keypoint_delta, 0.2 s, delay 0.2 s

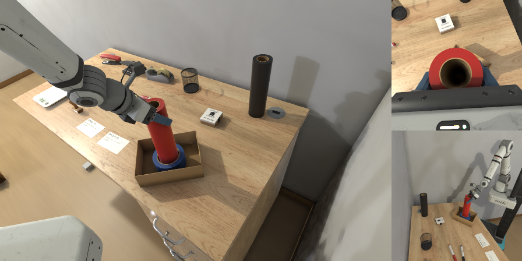R -152 408 471, 45 79 41, 68 0 -73, 68. Camera 1369, -8 71 70, 99 11 0

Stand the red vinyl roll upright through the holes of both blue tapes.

R499509499507500493493500508
